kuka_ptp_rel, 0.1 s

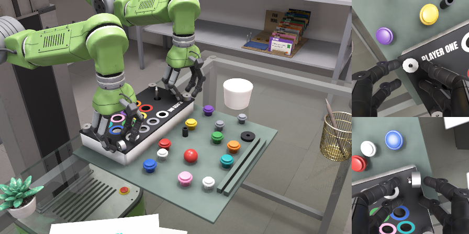R joints -9 -36 88 53 49 -134 166, 437 -140 67, 0 0 -100, -30 -95 0, 36, tips 18 -24 146, 18 29 146, -18 20 146, -18 -20 146. L joints -10 -32 87 50 131 133 -159, 449 131 69, 0 0 -100, -49 -87 1, 31, tips 18 24 146, 18 -24 146, -18 -23 146, -18 23 146. Torso joints 649. Base. Camera 912 -600 551, -47 69 -55, 84 55 -2

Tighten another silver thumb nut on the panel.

R: PTP_REL {A1 0.01, A2 0.06, A3 -0.09, A4 0.18, A5 0.25, A6 -0.35, A7 -1.77}
R: GRIP(24.3)
R: SET_thumb({thumb_x 0.0, thumb_y -12.9, thumb_z 4.6})
R: SET_index({index_x 0.0, index_y 17.0, index_z 5.7})
R: SET_middle({middle_x 0.0, middle_y 21.3, middle_z 7.6})
R: SET_ring({ring_x 0.0, ring_y -21.4, ring_z 7.6})
L: PTP_REL {A1 -0.15, A2 0.19, A3 -0.27, A4 0.26, A5 -0.25, A6 0.40, A7 1.89}
L: GRIP(31.3)
